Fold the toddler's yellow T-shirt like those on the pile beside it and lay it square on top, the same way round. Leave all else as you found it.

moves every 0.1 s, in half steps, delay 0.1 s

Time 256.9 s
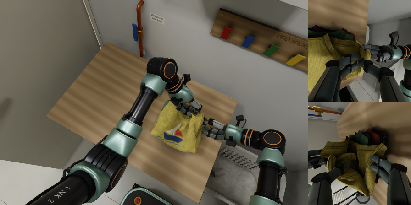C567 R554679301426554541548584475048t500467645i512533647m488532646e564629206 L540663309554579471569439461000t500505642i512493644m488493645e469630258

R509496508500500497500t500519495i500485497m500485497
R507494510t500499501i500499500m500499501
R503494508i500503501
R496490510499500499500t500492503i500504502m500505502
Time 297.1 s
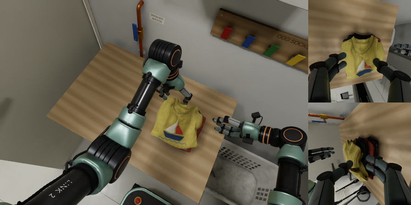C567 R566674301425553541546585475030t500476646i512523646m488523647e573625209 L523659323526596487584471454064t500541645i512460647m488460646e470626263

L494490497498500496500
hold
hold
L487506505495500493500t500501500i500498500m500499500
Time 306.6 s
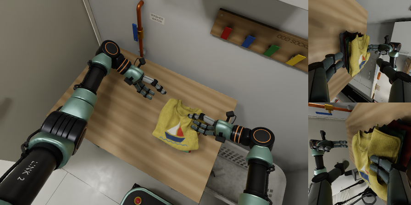C567 R542673304422544543539590478049t500466646i512533647m488532646e558630206 L505666331574554460547416473080t500549645i512452647m488452647e444620278

R500474497500500497500t500499500
R500472497t500499500i500502500m500504500
R500472497t500499500i500501500m500501500
R501474496499500499500t500498500i500501500
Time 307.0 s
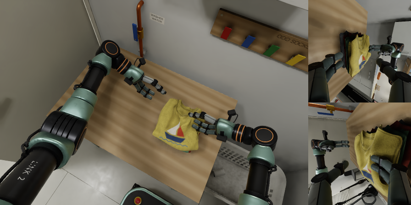C567 R542669304422545543540589478053t500465646i512535646m488536646e556631206 L505666331574554460546416473080t500549645i512452647m488452647e444620278

R503474497
R504474496500500497500t500497500i500503500m500502500
R515474492497498494500
R526476486494500492500t500497500i500504500m500503500
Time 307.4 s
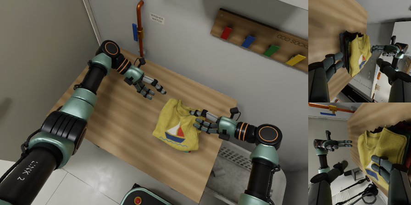C567 R543664303423547543541588477056t500463646i512536646m488536646e556631205 L505666331574554460547416473080t500549645i512452647m488452647e444620278

R536476484495500490500
R535478483495500490500t500496500i500504500m500504500
R536476484494500489500
R535476483494500489500t500496500i500504500m500504500
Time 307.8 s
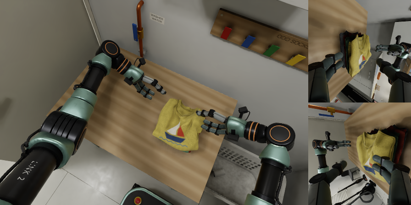C567 R550659301427554541547584474063t500459646i512540646m488539646e559631205 L505666331574554460547416473080t500549645i512452647m488452647e444620278

R535476483494498489500
R530478485495498490500
R521486489
hold
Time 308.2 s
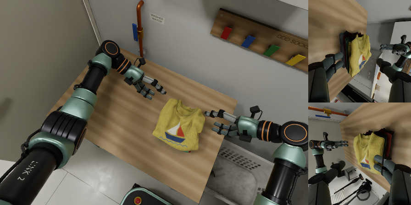C567 R557655298431561538554579471069t500457646i512543646m488542646e562631205 L505666331574554460547416473080t500549645i512452647m488452647e444620278

hold
hold
R484502496502496504500i500499500
R469506493503492508500t500501500m500499500
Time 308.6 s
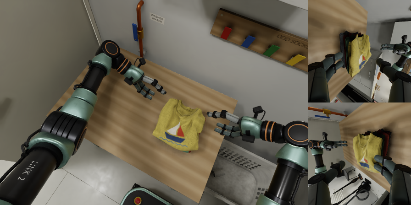C567 R557655297431561538554579471069t500456646i512543646m488542646e562631205 L505666331574554460547416473080t500549645i512452647m488452647e444620278

R460510490505488510500t500505500i500497500m500496500
R460510490505488510500t500502500m500498501
R461510492506488511500t500506499i500495500m500495500
R461510492505488513500t500501500i500498500m500499500
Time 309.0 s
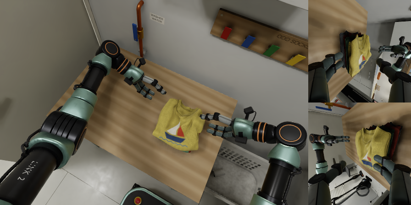C567 R548658296423554533550584478063t500460645i512540646m488540647e558631205 L505666331574554460547416473080t500549645i512452647m488452647e444620278

R461508492503488511500
R461508492505490510500i500499500m500499500
R461508492506490511500m500499500
R464510492505490510500
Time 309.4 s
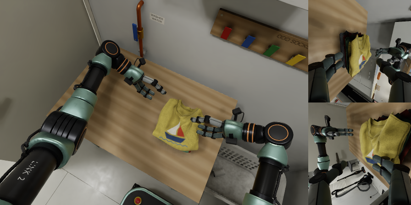C567 R540660295417548529545588484061t500460645i512538646m488538646e556631205 L505666331574554460547416473080t500549645i512452647m488452647e444620278

R479514494502492507500t500501500
R490518496
R499520499
R500520497
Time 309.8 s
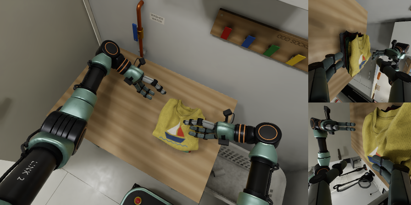C567 R536663295414543526542590487060t500461646i512538647m488538646e555631206 L505666331574554460547416473080t500549645i512452647m488452647e444620278

R498520496
R497520497
R499520499
R499518499
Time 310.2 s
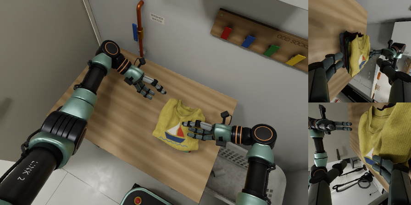C567 R536668295414544526542590487060t500461646i512538647m488538646e556631207 L505666331574554460546416473080t500549645i512452647m488452647e444620278

R499520499
R497518497
R500512497
Ri500501500
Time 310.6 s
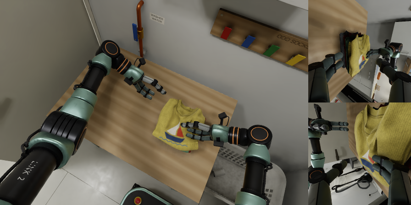C567 R535672295414544526542590487059t500461646i512537646m488537646e556630207 L505666331574554460547416473080t500549645i512452647m488452647e444620278

Rm500501500
hold
R500500497i500502500
hold
R500498497t500499500i500503500m500502501
R501488496
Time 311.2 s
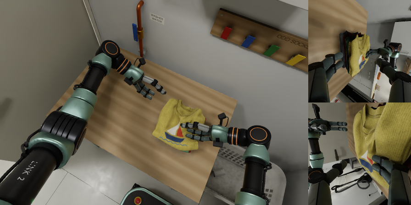C567 R535672295414544526542590487059t500461646i512537646m488537646e556630207 L505666331574554460547416473080t500549645i512452647m488452647e444620278

R501480496i500504501m500503501
R501474496t500499500m500503500
R503472497t500499500i500503500m500501499
R503474497i500500499
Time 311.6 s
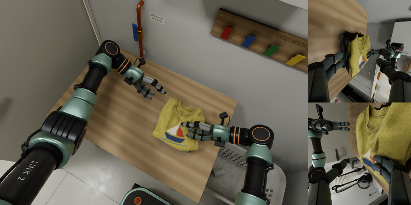C567 R536668295414544526542590487063t500460645i512541647m488540647e556631206 L505666331574554460546416473080t500549645i512452647m488452647e444620278

R503472497t500498500
R503474497
R506474497t500496500i500503500m500503500
R518472495500504494500t500497500
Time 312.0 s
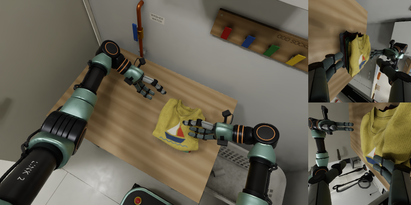C567 R536663295414544526542590487065t500458645i512541646m488540646e555631206 L505666331574554460546416473080t500549645i512452647m488452647e444620278

R535470494497510489500t500496500i500504500m500504500
R545470492494512486500t500497500i500504500m500504500
R548472492494512486500t500496500i500504500m500504500
R548472495494512486500t500496500i500504500m500505500
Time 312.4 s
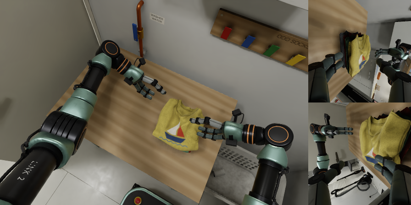C567 R546657294422554531550584480075t500453646i512546646m488545646e557632204 L505666331574554460546416473080t500549645i512452647m488452647e444620278

R545472495494510486500i500503500
R545470495494510486500t500496500i500504500m500505500
R545470495495512485500
R545470495495512485500t500495500i500505500m500505500
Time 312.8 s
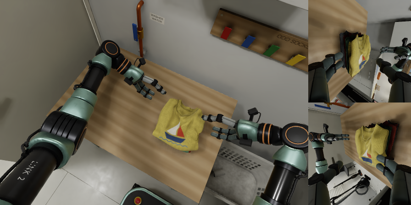C567 R555652293429562534555579473082t500450646i512549646m488550646e560632203 L505666331574554460547416473080t500549645i512452647m488452647e444620278

R544472494495510487500
R527482495497506492500
hold
hold
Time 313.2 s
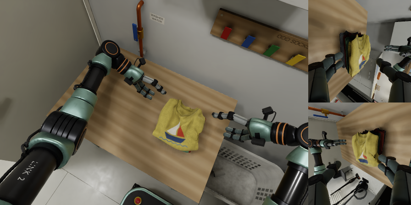C567 R561649293435567536559574468089t500446646i512552646m488553646e563631204 L505666331574554460547416473080t500549645i512452647m488452647e444620278

hold
hold
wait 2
R501500496
hold
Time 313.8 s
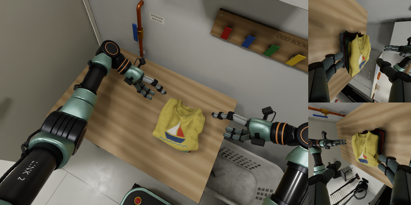C567 R561649293435567536559574468089t500446646i512552646m488553646e563631204 L505666331574554460547416473080t500549645i512452647m488452647e444620278

hold
hold
R505492494500500497500t500498500i500503500m500502500 L497486494506498503500t500503500i500497500m500497500
R511486491501500493500i500502500 L495474493509498505500t500504500i500496500m500495500
R512482490501502490500t500496500i500504500m500504500 L493466490512498508500t500505500i500495500m500495500
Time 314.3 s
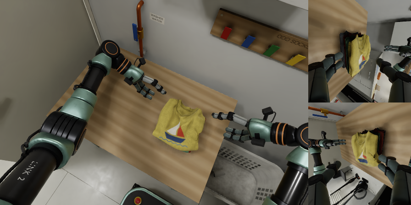C567 R561648292436568536560573468091t500446646i512554646m488554646e563631203 L505664331574556462548417471082t500550645i512451647m488451647e441622276

R511484488502502489500m500503500 L493464490510498509500
R511486488501500490500t500495500i500505500m500505500 L493468490510498509500t500505500i500495500m500496500
R512486490501500490500t500497500i500503500m500503500 L493468493512500508500t500503500i500497500
R514486491501502490500t500496500i500505500m500504500 L493468493512500508500t500505500i500495500m500494500
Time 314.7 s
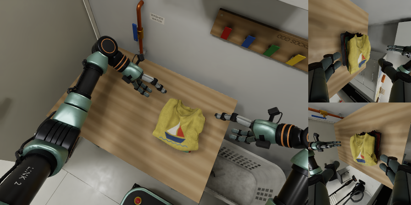C567 R564646290441572537565569468099t500441646i512558647m488558647e563632203 L503658329570563467553423466092t500555646i512446647m488446647e437624272

R512484490501502490500i500502500 L493468493510498509500t500502500i500498500m500497500
R511486488500500489500t500495500i500504500m500505500 L493468490510498509500t500506500i500494500m500494500
R509484490501500490500t500497500m500503500 L493468490512498508500t500503500i500497500m500497500
R511484491502500489500t500496500i500505500m500505500 L491468492512500508500t500506500i500494500m500494500
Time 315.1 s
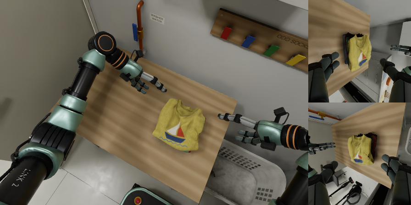C567 R566643289448576538570564467108t500437646i512561647m488562647e562632203 L502652328566570473559430460102t500560646i512441647m488441647e433625271

R512486490501502490500i500503500m500503500 L493468493510500509500t500503500i500497500m500497500
R512486490501502490500t500496500i500505500m500504500 L494466492510498509500t500506500i500494500m500494500
R512486490501500490500i500503500 L494468492512498508500t500503500i500497500m500497500
R511484488501500490500t500496500i500504500m500504500 L494468492512498508500t500505500i500494500m500494500
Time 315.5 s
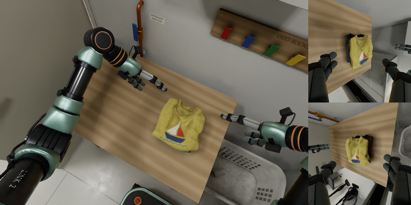C567 R569640287454580539574559467117t500433646i512567647m488567647e562632203 L500646328562576480563437455113t500566646i512436647m488436647e431625270

R511484488501500490500 L493470493510498509500i500497500m500497500
R512486490501502490500t500496500i500504500m500504500 L493468493510500509500t500506500i500495500m500495500
R512486490501502490500 L493468493513500509500t500503500m500498500
R512486490501500490500t500496500i500504500m500504500 L494468492512498508500t500505500i500495500m500495500
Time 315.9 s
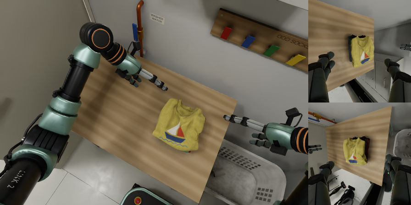C567 R572638285460583540578554467126t500428646i512571647m488571646e562632203 L498640327557581487568445451124t500571646i512430647m488430647e430625270

R509486490501500490500 L493470490510498509500
R507490493501500493500 L495480493
hold
hold
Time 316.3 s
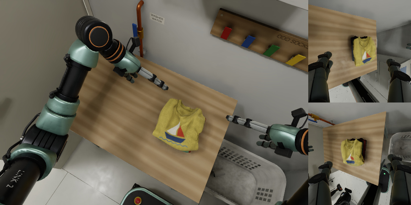C567 R573636284465585540581549468126t500425645i512574646m488575646e562631204 L497635326553585493571452449126t500575645i512426647m488426647e430624271

hold
R500498497
hold
hold
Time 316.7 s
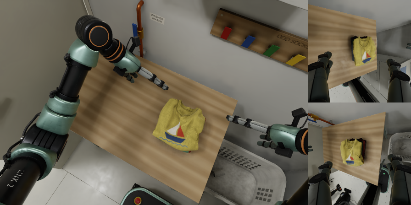C567 R574636284465585540581549467126t500425646i512574646m488574646e562631204 L497635326553585492571451449126t500575646i512426647m488426647e430624271

hold
hold
hold
hold
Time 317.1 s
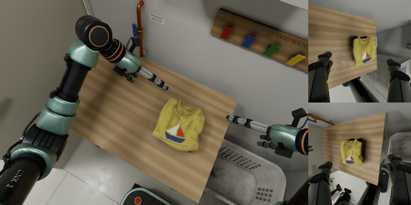C567 R573636284465585540581549467126t500425646i512574646m488574646e562631204 L497635326553585492571451449126t500575646i512426647m488426647e430624271

hold
hold
hold
hold
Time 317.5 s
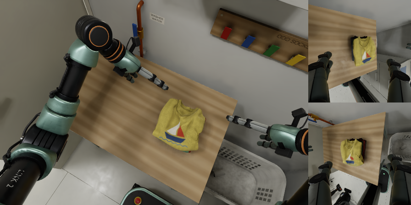C567 R573636284465585540581549467126t500425646i512574646m488574646e562631204 L497635326553585492571451449126t500575646i512426647m488426647e430624271

done
